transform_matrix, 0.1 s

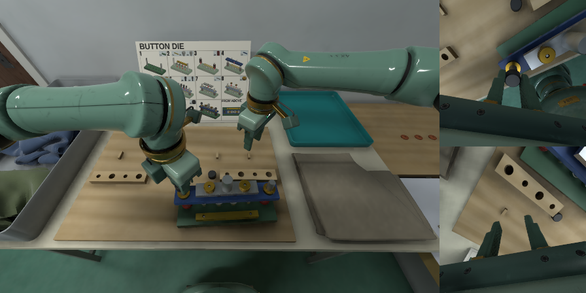R 500 -96 131, 0 0 -100, -76 65 0, 40. L 354 88 154, 0 0 -100, -67 -74 0, 25. Base. Head 0 50. Camera 172 0 499, 64 0 -77, 0 -100 0
right matrix: -0.648 -0.761 0.001 0.500 -0.761 0.648 0.002 -0.096 -0.002 0.001 -1.000 0.131; gripper: 0.040
left matrix: 0.745 -0.668 0.001 0.354 -0.668 -0.745 -0.002 0.088 0.002 0.001 -1.000 0.154; gripper: 0.025
base: 0.000 0.000 0.000
head: -0.002 0.874

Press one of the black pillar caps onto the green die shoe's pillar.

right matrix: -0.648 -0.761 0.001 0.500 -0.761 0.648 0.001 -0.096 -0.001 0.001 -1.000 0.131
left matrix: 0.745 -0.667 0.001 0.353 -0.667 -0.745 -0.002 0.087 0.003 0.001 -1.000 0.150; gripper: 0.000
head: -0.003 0.874
